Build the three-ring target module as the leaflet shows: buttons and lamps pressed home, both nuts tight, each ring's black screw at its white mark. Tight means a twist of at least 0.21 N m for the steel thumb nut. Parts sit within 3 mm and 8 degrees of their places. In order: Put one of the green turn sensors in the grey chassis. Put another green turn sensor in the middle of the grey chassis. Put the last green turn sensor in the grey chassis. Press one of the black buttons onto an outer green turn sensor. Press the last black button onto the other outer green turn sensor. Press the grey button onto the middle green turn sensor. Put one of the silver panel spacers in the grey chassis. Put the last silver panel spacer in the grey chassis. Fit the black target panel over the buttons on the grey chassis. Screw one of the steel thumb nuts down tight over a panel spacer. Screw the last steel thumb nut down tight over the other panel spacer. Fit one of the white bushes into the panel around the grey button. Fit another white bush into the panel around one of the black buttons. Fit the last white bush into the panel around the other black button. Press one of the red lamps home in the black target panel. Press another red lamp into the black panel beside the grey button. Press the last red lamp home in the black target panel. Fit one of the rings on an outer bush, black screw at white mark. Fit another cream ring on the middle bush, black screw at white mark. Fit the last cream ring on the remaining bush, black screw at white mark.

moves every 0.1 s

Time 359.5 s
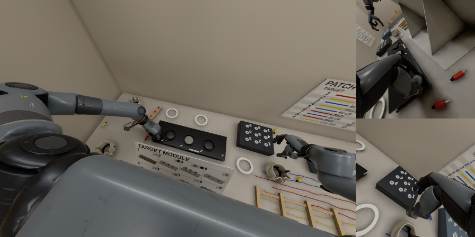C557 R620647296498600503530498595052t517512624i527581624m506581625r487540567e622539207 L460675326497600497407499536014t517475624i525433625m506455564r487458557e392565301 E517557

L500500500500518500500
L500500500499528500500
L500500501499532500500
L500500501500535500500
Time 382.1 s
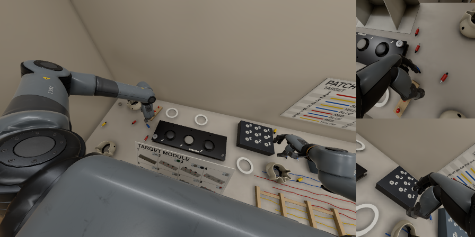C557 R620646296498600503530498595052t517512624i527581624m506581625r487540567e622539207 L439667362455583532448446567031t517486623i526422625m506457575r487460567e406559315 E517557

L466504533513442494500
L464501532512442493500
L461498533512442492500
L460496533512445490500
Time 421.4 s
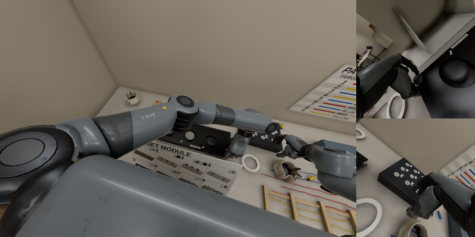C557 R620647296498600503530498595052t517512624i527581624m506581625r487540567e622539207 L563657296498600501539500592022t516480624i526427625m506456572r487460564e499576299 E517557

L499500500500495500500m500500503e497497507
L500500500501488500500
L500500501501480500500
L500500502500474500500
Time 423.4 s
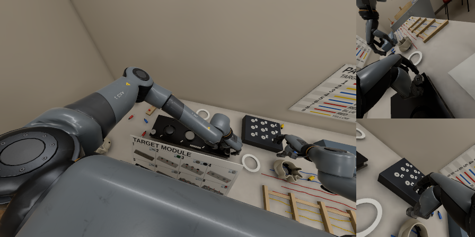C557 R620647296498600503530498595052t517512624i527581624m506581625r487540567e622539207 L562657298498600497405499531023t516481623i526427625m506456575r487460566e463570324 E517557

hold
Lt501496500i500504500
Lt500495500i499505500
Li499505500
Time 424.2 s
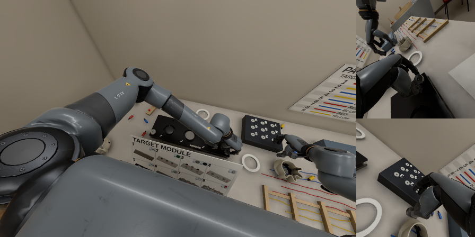C557 R620647296498600503530498595052t517512624i527581624m506581625r487540567e622539207 L562657298498600497405499531014t516475623i525433624m506456574r487460565e462571324 E517557

L500500499500507499500t502482495m500500497r500500497
L500500498500512500500t503484496i499515495m500500497r500500497
L501501499501517500500t503488497i499512496m500500497e522476500
L501500500501521500500t503491498i499510497m500500497r500500497e514494497
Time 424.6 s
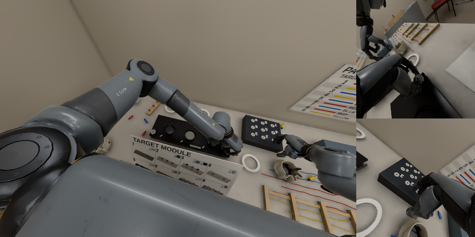C557 R620646296498600503530498595052t517512624i527581624m506581625r487540567e622539207 L563657297499600498412500547013t516474623i525434624m506456570r487460561e469563324 E517557

L500500499500523501500t502492498i499508498m500500497r500500497
L500501499499524501500t501492499i499507499m500500497
L500500499500524500500m500500497r500499498
L500500499500524500500i499508498m500500497
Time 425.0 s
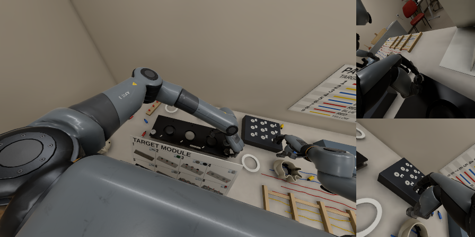C557 R620647296498600503530498595052t517512624i527581624m506581625r487540567e622539207 L563657297498600499434499575014t516475623i525433625m506456566r487460558e471570321 E517557

L500500498500524500500t501493499i499507498m500499498r500499499
L500501498500524500500t502496499i500505499r500498499
L500501499500524501500t502497499i500503499m500500501r500499501
L500501499500524501500i500502499m500501503r500500502e523503487
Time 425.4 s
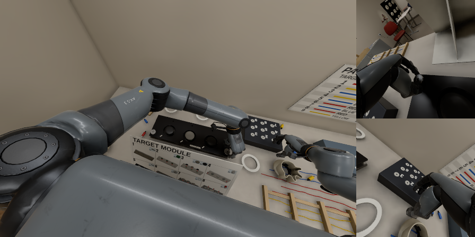C557 R620647296498600503530498595052t517512624i527581624m506581625r487540567e622539207 L563658297498600500461500592015t516476624i525433625m506455564r487458557e478575316 E517557

L499501499500524500500t501498500i500502500m500501504r500501504
L499500499500524500500t500494499i499505499
L500500499500524500500t500490498i499509498r500500501
L500501499501524500500t501487497i499512496m500499499r500500498
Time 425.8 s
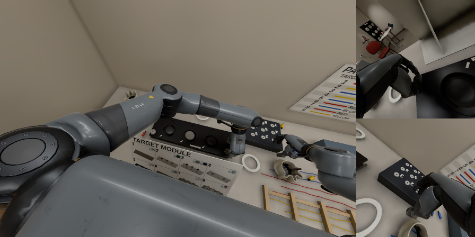C557 R620646296498600503530498595052t517512624i527581624m506581625r487540567e622539207 L563657296498600500501500600015t517476623i525433625m506456568r487459561e488576310 E517557

L500500499501523500500t501489498i499510497m500500497
L500500499501522500500t501491498i499509498r500499497e524496480
L500500499501519500500i499508498m500500497
L500500500500514501500m500499498r500499498
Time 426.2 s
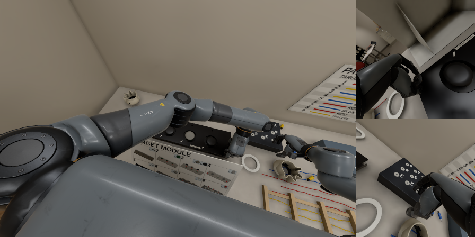C557 R620647296498600503530498595052t517512624i527581624m506581625r487540567e622539207 L563658296498600501534499594014t516475623i525433625m506456565r487458558e497575302 E517557

L501500500t501492499i499508498
Lt501493499i499507498
L500500500501500499500
Lt501494499i500506499m500500501r500500501
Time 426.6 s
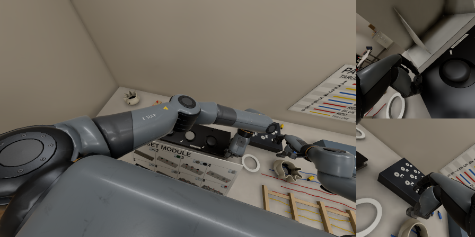C557 R620647296498600503530498595052t517512624i527581624m506581625r487540567e622539207 L563658296498600501539499592015t517475623i525433625m506455564r486457557e499576299 E517557

L500500500500500500500t501495499i500505499
Lm500501502r500501502
Lt501496499i500505499m500501502
Lt500497499i500503499
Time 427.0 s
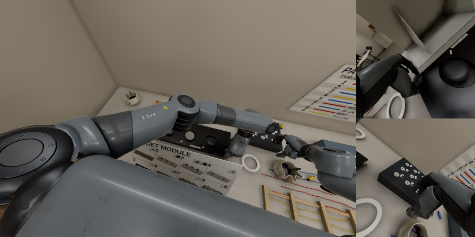C557 R620647296498600503530498595052t517512624i527581624m506581625r487540567e622539207 L563658296498600501540500592015t517476623i525433625m506456566r487458559e499575299 E517557

Lt500499500i500501500m500499499r500499499
Lt500501500i500499500
Lt500501500i500499500
Lt500502500i500498500
Lt500502500i500497500
L500500500t500504500i500496500
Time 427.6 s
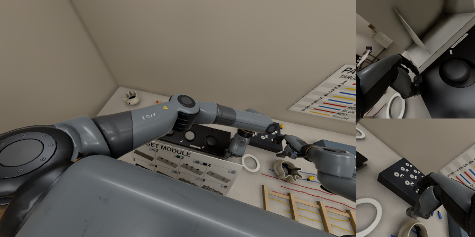C557 R620647296498600503530498595052t517512624i527581624m506581625r487540567e622539207 L563658296498600501539499592020t517478623i526429625m506455565r486457558e499576299 E517557

Lm500501504r500501503
Li500498500m500501507r500502506
Lm500501507r500502507
L500500500500498500500m500500505
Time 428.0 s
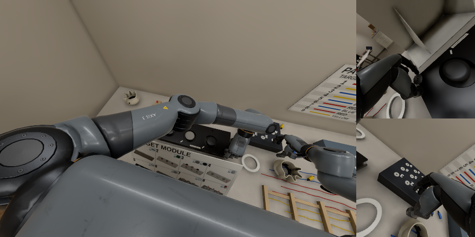C557 R620647296498600503530498595052t517512624i527581624m506581625r487540567e622539207 L563658296498600501539499592023t517481623i526427625m506456571r487459563e499576299 E517557

L500500501500492500500m500500504r500501503
L500500501500485500500r500500502
L500499500500478500500
L500499501500472500500r500500501
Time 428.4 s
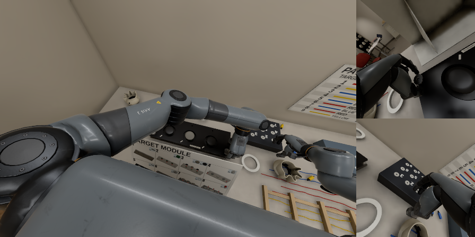C557 R620647296498600503530498595052t517512624i527581624m506581625r487540567e622539207 L564658296497600501513499599023t517481623i526427625m506456575r487460566e493576305 E517557

L499500501500470500500
L499500501500470500500
L500500501500469499500
L500499501500470499500
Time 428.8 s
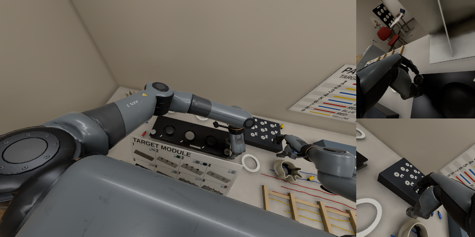C557 R620647296498600503530498595052t517512624i527581624m506581625r487540567e622539207 L563658297497600501466498594023t517481623i526427625m506456575r487460567e480577315 E517557

L499499501499470499500e473494516
L499500501499470499500
L499501502500470500500
L499501502500469500500
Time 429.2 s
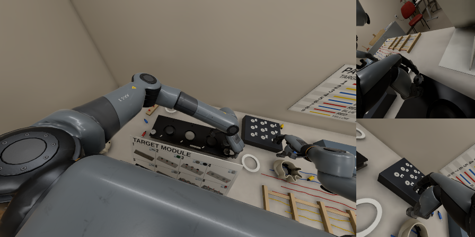C557 R620647296498600503530498595052t517512624i527581624m506581625r487540567e622539207 L563658297497600499428498569023t517481623i526427625m506456575r487460567e470573321 E517557

L499500502500470500500
L499500500500472500500e484499505
L499500500500477499500
L499500499500482499500
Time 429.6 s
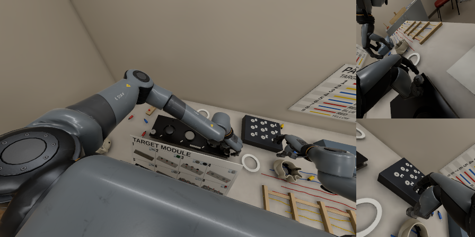C557 R620647296498600503530498595052t517512624i527581624m506581625r487540567e622539207 L562657297498600498407499537023t517481623i526427625m506456575r487460567e463572323 E517557

L499500500500490500500
L500501500500496500500
hold
hold
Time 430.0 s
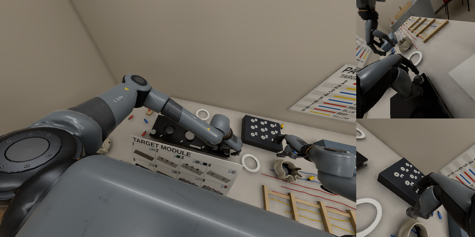C557 R620647296498600503530498595052t517512624i527581624m506581625r487540567e622539207 L562657297498600498405499531023t517481623i526427625m506456575r487460567e460576322 E517557

Lt500498500i500503500
Lt500495500i499505500
L499500500i499505500
Lt500496500
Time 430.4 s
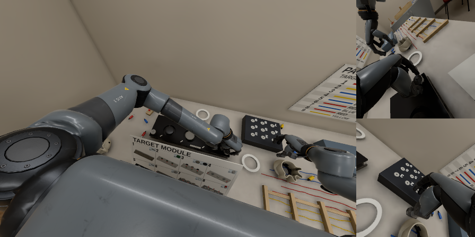C557 R620647296498600503530498595052t517512624i527581624m506581625r487540567e622539207 L562657297498600498405499531018t517478623i526431625m506456575r487460567e460576322 E517557

Li500503499
Lt501491498i499509497m500500498r500500498
L500500500500501500500i499510497m500500497r500500497
L500499500500506500500t501491498i499508498
L500499500500511500500t501490498i499510498m500500497r500500497
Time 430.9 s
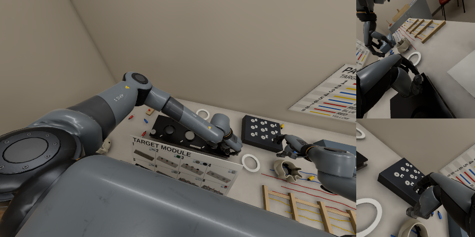C557 R620647296498600503530498595052t517512624i527581624m506581625r487540567e622539207 L562658297498600498407499537014t517476623i525433624m506456572r487460564e461574323 E517557

L501499500500517500500t501490498m500500497r500500497
L501499501500522500500t501489498i499511497m500500497
L501500500500523500500i499511497m500500497r500500497
L501499500500524500500m500500497
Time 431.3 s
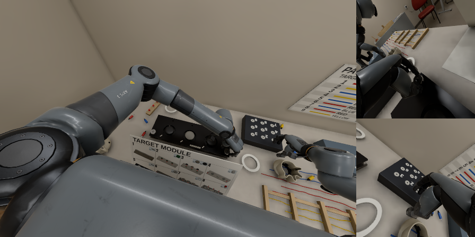C557 R620647296498600503530498595052t517512624i527581624m506581625r487540567e622539207 L563658298498600499423499564014t517476623i525434625m506456568r487460560e468568323 E517557

L501499500500524500500
L501500500500524500500t500491499i499509498m500500497r500499498
L501500499500524500500t500494499i499507498m500500497r500499498
L501500499500524500500t500495499i499506499m500499498
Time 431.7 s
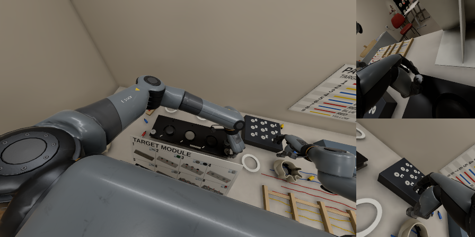C557 R620647296498600503530498595052t517512624i527581624m506581625r487540567e622539207 L563657297498600499452500588015t517476624i525434625m506456564r487459558e473574319 E517557

L500500500500525501500t501497499i500504499m500499500r500499500
L500500501500524501500t500497499i500502499m500500502r500499501
L500500500500524500500t500499499i500502499m500501503r500500503e524500486
L500500500500524500500t499498500i500503499m500501504
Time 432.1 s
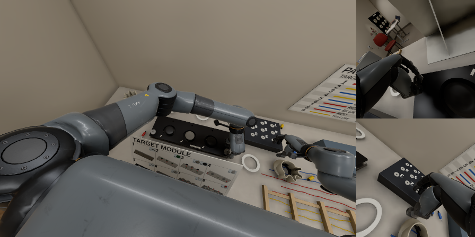C557 R620647296498600503530498595052t517512624i527581624m506581625r487540567e622539207 L563658297498600500487500599016t517476623i525432625m506456567r487458560e482577313 E517557

L500500499501524501500t500495499i500507498
L499500499501523501500t500489498i499513497m500500501
L499500500500524500500t501483496i499518495m500499498r500500499
L499500500500523500500t501484496m500500497r500499498
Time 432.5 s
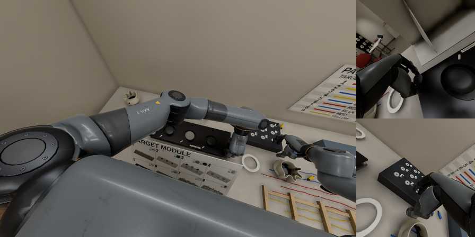C557 R620647296498600503530498595052t517512624i527581624m506581625r487540567e622539207 L563658296498600500523500597013t515474623i525433625m506456567r487459560e493577305 E517557

L500500500501519500500t502487497i499515495m500500497r500499497
L500500500501514500500t503490498i499512497m500500497
L500500501501508500500t502493499i499509498r500499498
L500500501t502495499i499507498
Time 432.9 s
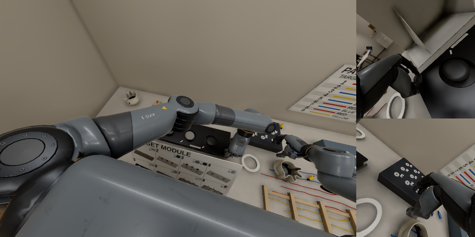C557 R620647296498600503530498595052t517512624i527581624m506581625r487540567e622539207 L563658296498600501540499592014t516475623i525433625m506456564r486457557e498577300 E517557

Lt501497500i499506499
Lt501498500i499505499m500500502r500501502
Lt501499500i500503499
Lt500499500i500501500m500500501r500500501
Lt500500499i500500499m500500499r500499499
Lt500501500i500499500r500499498
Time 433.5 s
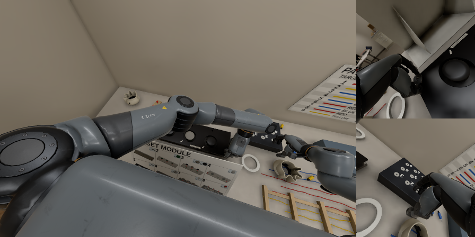C557 R620647296498600503530498595052t517512624i527581624m506581625r487540567e622539207 L563658296498600502540499592016t516476623i525431625m506456565r486457558e498576300 E517557

Lt500502500i500499500
Lt500503500i500498500m500500499
Lt500504500i500496500m500500501r500501501
Lm500501505r500501505
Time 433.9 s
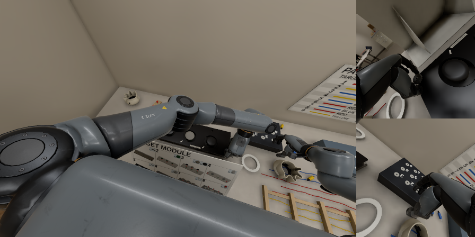C557 R620647296498600503530498595052t517512624i527581624m506581625r487540567e622539207 L563658296498600502540499592020t516478623i526429625m506456564r486457557e498577299 E517557

Lt501503500m500501507
Lm500501507r500501505
L500499500500499500500m500500506r500501505
L500499500500493501500m500499504r500501504
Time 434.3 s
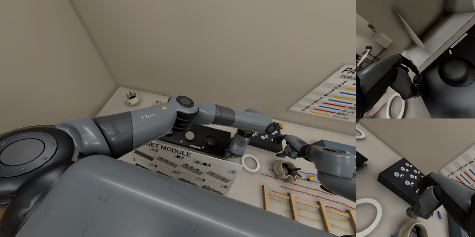C557 R620647296498600503530498595052t517512624i527581624m506581625r487540567e622539207 L563658296498600502539499592023t517481623i526426625m506457573r487459563e498576300 E517557

L499500500500485501500r500501503e489498514
L500500501500477500500
L500500502500472499500
L500500502499470499500r500500501
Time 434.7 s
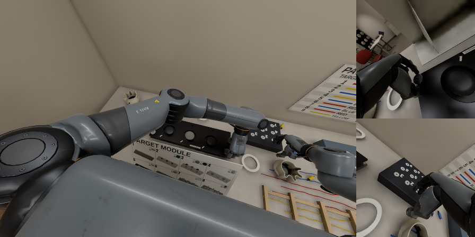C557 R620647296498600503530498595052t517512624i527581624m506581625r487540567e622539207 L563658297497600502508499600024t517481623i526426625m506456575r487460566e490576308 E517557

L500499502499470500500e471499522
L500500501499470500500
L500500501500469499500
L499500501500469499500e473492516
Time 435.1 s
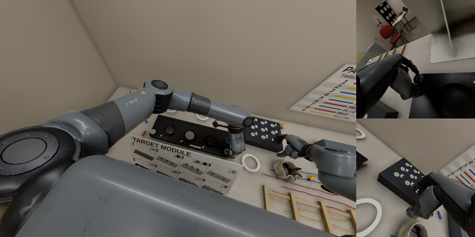C557 R620646296498600503530498595052t517512624i527581624m506581625r487540567e622539207 L563657297497600500468499595024t517481623i526426625m506456575r487460567e478575317 E517557

L499500501500470500500
L499500501500470500500
L499501501500470499500
L499500502500471499500
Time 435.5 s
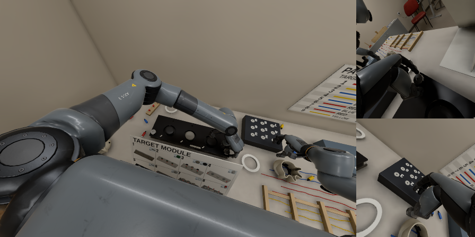C557 R620647296498600503530498595052t517512624i527581624m506581625r487540567e622539207 L563658298497600499425499566024t517481623i526426625m506456575r487460567e469570322 E517557

L499500501500473500500e488491507
L499499499500477500500
L499499499500481499500
L499500500500487499500
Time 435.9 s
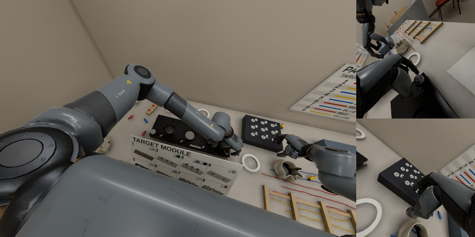C557 R620646296498600503530498595052t517512624i527581624m506581625r487540567e622539207 L562657298498600498408499539024t517481623i526426625m506456575r487460567e463569324 E517557

hold
hold
hold
Lt500497501i500505500
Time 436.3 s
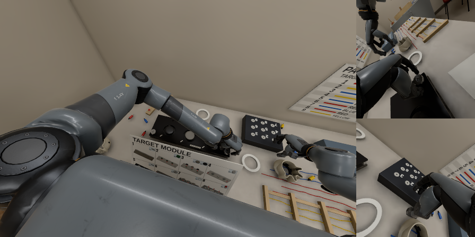C557 R620646296498600503530498595052t517512624i527581624m506581625r487540567e622539207 L562657298498600498405499531024t517481623i526426625m506456575r487460567e461572323 E517557

Lt500495501i499506500
hold
Lt500498499
L500500500500502500500t500498500
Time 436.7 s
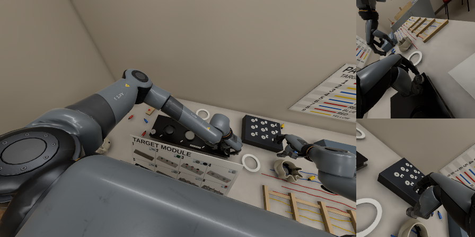C557 R620646296498600503530498595052t517512624i527581624m506581625r487540567e622539207 L562657298498600498405499531017t517477624i525431625m506456575r487460567e461572323 E517557

L501500499500507500500t500498500i500501500
L501500499500512500500i500504499
L500500500500518500500t500494498i499507498m500500499r500500498e521476500
L501500501500522500500t500492498i499508498m500500497r500500497
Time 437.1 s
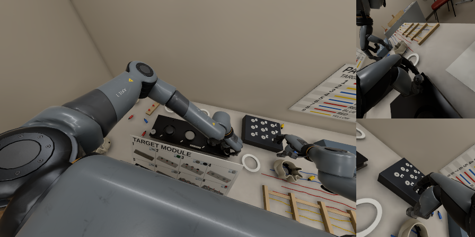C557 R620646296498600503530498595052t517512624i527581624m506581625r487540567e622539207 L562657298498600498410499544016t517477624i525432625m506456575r487460567e468565324 E517557

L501500499500523501500t500495499i499506499
L500499498500524501500m500500497r500500497
L499499498500524500500t501497499i500504499m500500497r500500497
L499499498500524500500m500500497
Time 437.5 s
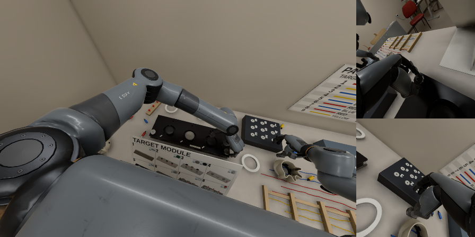C557 R620647296498600503530498595052t517512624i527581624m506581625r487540567e622539207 L563658297498600499434499575015t516476624i525433625m506456571r487460563e471570321 E517557

L499500499500524500500t502498500i500503499m500500497r500499498
L499500499500524500500t501498500m500500499
L499500499500524501500i499504499
L499500499500524501500e523502487
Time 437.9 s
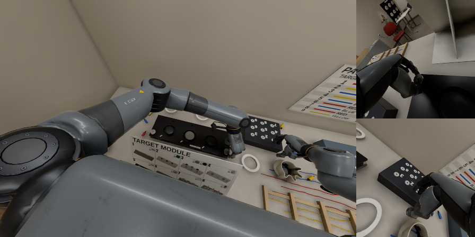C557 R620647296498600503530498595052t517512624i527581624m506581625r487540567e622539207 L563658297497600500466500594016t517476624i525432625m506456568r487459561e478575316 E517557

L499500499500524500500
L499500499501524500500
L500500500501524500500
L500500500500523500500
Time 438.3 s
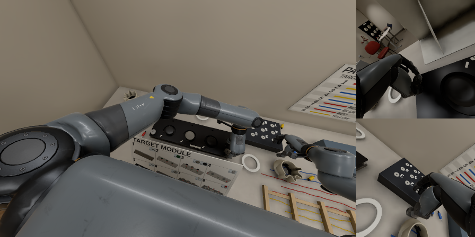C557 R620647296498600503530498595052t517512624i527581624m506581625r487540567e622539207 L563658296498600501502499600015t517476624i525433625m506456569r487459561e488576309 E517557

L500499500500523501500
L500499500501522501500
L500500500501518500500
L499500500500513500500
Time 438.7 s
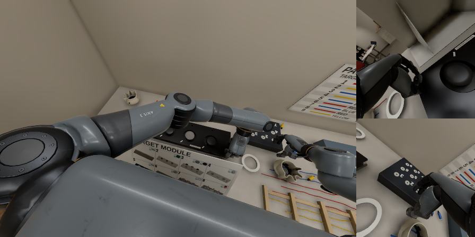C557 R620647296498600503530498595052t517512624i527581624m506581625r487540567e622539207 L563657296498600501534500594015t517476624i525432625m506456569r487459561e497576301 E517557

L499500500500507500500t500497499i500505499
hold
hold
Lt500496499i499507498m500500499
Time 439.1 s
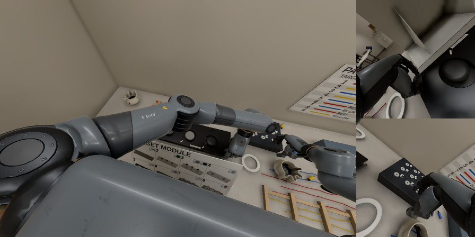C557 R620647296498600503530498595052t517512624i527581624m506581625r487540567e622539207 L563658296498600501539500592015t517476623i525432625m506456569r487459561e499576299 E517557

Lt500497500i499505499
Lt500499500i500501500m500500499
Lt500501500i500499500m500500501
Lt500502500i500498500m500500501
Lt500502500i500498500
Lt500503500i500497500
Li500497500
Lt500502500i500497500m500500502r500501502
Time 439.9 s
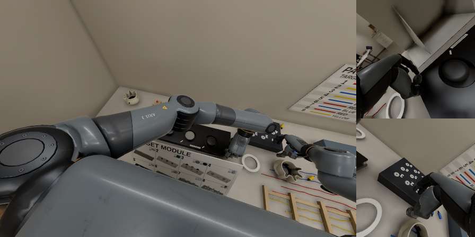C557 R620647296498600503530498595052t517512624i527581624m506581625r487540567e622539207 L563657296498600501539500592021t517479623i526428625m506456569r487459561e499576300 E517557

Lt500502500m500500504r500501504
Lm500500505r500501505
L500500500500498500500
L500499501500492500500m500500502r500500502
